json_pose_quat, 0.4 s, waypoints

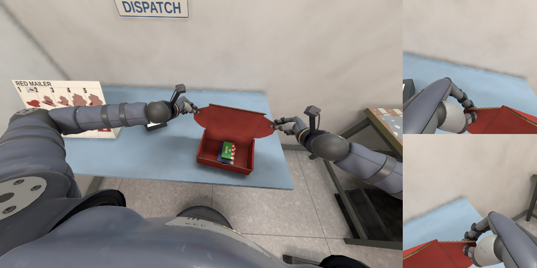R 537 -191 997, 35 65 -68, 84 -53 -7, 0, tips 14 40 124, 23 51 124, 9 53 126, -10 43 56, -22 42 51. L 540 143 999, 33 -66 -68, -86 -51 7, 0, tips 14 -39 124, 19 -50 125, 8 -52 125, -10 -42 56, -22 -42 51. Base. Camera 120 17 1438, 56 14 -82, 24 -97 0
{"right": {"position": [0.537, -0.191, 0.997], "rotation": [0.221, -0.808, -0.430, -0.335], "gripper": 0.000, "thumb": [0.014, 0.040, 0.124], "index": [0.023, 0.051, 0.124], "middle": [0.009, 0.053, 0.126], "ring": [-0.010, 0.043, 0.056], "little": [-0.022, 0.042, 0.051]}, "left": {"position": [0.540, 0.143, 0.999], "rotation": [0.227, 0.802, -0.441, 0.332], "gripper": 0.000, "thumb": [0.014, -0.039, 0.124], "index": [0.019, -0.050, 0.125], "middle": [0.008, -0.052, 0.125], "ring": [-0.010, -0.042, 0.056], "little": [-0.022, -0.042, 0.051]}, "base": [0.000, 0.000, 0.000]}

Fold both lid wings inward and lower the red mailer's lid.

{"right": {"position": [0.526, -0.187, 0.999], "rotation": [0.170, -0.857, -0.329, -0.359], "thumb": [0.019, 0.067, 0.112], "index": [0.021, 0.043, 0.120], "middle": [0.004, 0.034, 0.115], "ring": [-0.010, 0.044, 0.056], "little": [-0.021, 0.041, 0.051]}, "left": {"position": [0.528, 0.138, 0.999], "rotation": [0.174, 0.853, -0.338, 0.357], "thumb": [0.018, -0.065, 0.112], "index": [0.020, -0.035, 0.119], "middle": [0.005, -0.040, 0.117], "ring": [-0.011, -0.043, 0.056], "little": [-0.022, -0.042, 0.050]}}
